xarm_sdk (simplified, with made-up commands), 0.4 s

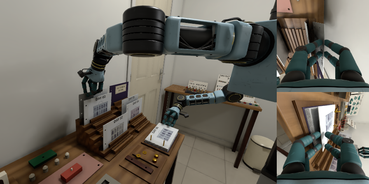R 383 106 49, -27 84 -47, -14 44 88, 10, tips 19 -13 130, 19 13 130, -19 13 130, -19 -11 130. L 534 517 249, 34 16 -93, 84 39 37, 1, tips 18 9 131, 19 -8 132, -19 -8 131, -19 9 131. Base. Camera -101 684 454, 78 -56 -28, -56 -83 8
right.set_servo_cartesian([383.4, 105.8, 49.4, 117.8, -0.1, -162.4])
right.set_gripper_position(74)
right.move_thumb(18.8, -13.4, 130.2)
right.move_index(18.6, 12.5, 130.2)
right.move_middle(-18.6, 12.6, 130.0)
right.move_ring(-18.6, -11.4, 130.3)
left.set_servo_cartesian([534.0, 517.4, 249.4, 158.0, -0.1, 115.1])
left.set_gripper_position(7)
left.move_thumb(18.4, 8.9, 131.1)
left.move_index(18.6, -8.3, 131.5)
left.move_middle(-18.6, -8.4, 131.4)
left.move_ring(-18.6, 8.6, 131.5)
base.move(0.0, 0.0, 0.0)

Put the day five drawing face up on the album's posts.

right.set_servo_cartesian([388.2, 88.3, 77.0, 111.4, 7.4, -161.8])
right.set_gripper_position(78)
right.move_thumb(18.8, -13.8, 131.2)
right.move_index(18.6, 13.6, 130.9)
right.move_middle(-18.6, 14.1, 131.0)
right.move_ring(-18.6, -13.7, 130.8)
left.set_servo_cartesian([537.7, 521.4, 287.2, 175.4, -0.1, 115.2])
left.set_gripper_position(0)
left.move_thumb(18.4, -19.3, 112.2)
left.move_index(18.6, 32.1, 97.6)
left.move_middle(-18.6, 32.1, 96.9)
left.move_ring(-18.6, -31.5, 97.7)
